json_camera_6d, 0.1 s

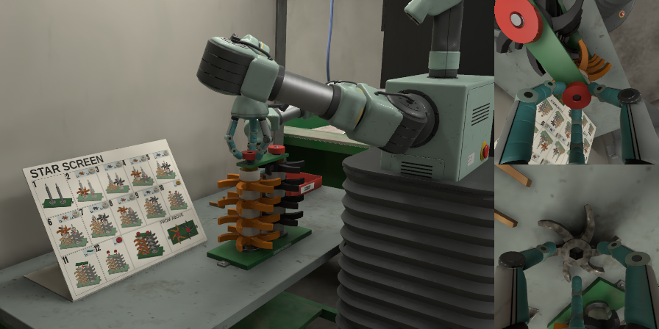R 29 109 1614, -1 97 24, 83 14 -54, 72, tips 0 -44 147, 38 22 147, -38 22 146. L 6 -28 1284, 0 97 25, 76 16 -63, 38, tips 0 27 146, 24 -13 146, -23 -13 146. Base. Camera 1331, 1 -97 -25
{"right": {"position": [0.029, 0.109, 1.614], "rotation": [0.554, -0.200, 0.808, 0.833, 0.139, -0.536], "gripper": 0.072, "thumb": [0.000, -0.044, 0.147], "index": [0.038, 0.022, 0.147], "middle": [-0.038, 0.022, 0.146]}, "left": {"position": [0.006, -0.028, 1.284], "rotation": [0.648, -0.186, 0.739, 0.762, 0.164, -0.627], "gripper": 0.038, "thumb": [0.000, 0.027, 0.146], "index": [0.024, -0.013, 0.146], "middle": [-0.023, -0.013, 0.146]}, "base": [0.000, 0.000, 0.000]}

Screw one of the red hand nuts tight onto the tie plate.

{"right": {"position": [0.029, 0.109, 1.614], "rotation": [0.554, -0.200, 0.808, 0.833, 0.139, -0.536], "gripper": 0.073, "thumb": [0.000, -0.044, 0.147], "index": [0.038, 0.021, 0.147], "middle": [-0.039, 0.023, 0.146]}, "left": {"position": [0.007, -0.027, 1.285], "rotation": [0.329, -0.234, 0.915, 0.944, 0.086, -0.317], "gripper": 0.042, "thumb": [0.000, 0.030, 0.146], "index": [0.026, -0.014, 0.146], "middle": [-0.025, -0.014, 0.146]}, "base": [0.000, 0.000, 0.000]}
